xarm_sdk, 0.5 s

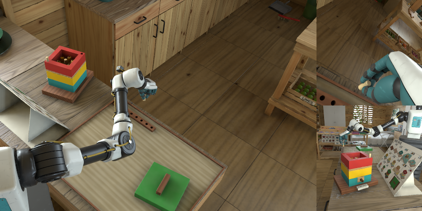R 459 -667 167, 0 0 -100, 47 -88 1, 1, tips 13 39 125, 25 55 127, 7 55 125, -9 40 60, -21 40 54. Base. Camera -578 -219 1288, 62 -32 -72, -36 -93 10
arm.set_servo_cartesian([459.0, -667.3, 166.7, 179.7, 0.0, 28.1])
arm.set_gripper_position(11)
arm.move_thumb(13.2, 38.7, 125.0)
arm.move_index(25.1, 55.3, 126.6)
arm.move_middle(6.5, 54.7, 125.2)
arm.move_ring(-9.4, 40.3, 60.0)
arm.move_little(-20.8, 39.9, 54.3)
base.move(0.0, 0.0, 0.0)

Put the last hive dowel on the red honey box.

arm.set_servo_cartesian([469.2, -675.8, 255.0, 180.2, -0.2, 27.7])
arm.set_gripper_position(4)
arm.move_thumb(16.6, 49.2, 122.0)
arm.move_index(22.8, 47.4, 124.0)
arm.move_middle(6.3, 51.7, 123.8)
arm.move_ring(-10.0, 41.2, 57.2)
arm.move_little(-20.9, 40.5, 52.2)
base.move(0.0, -0.1, 0.0)
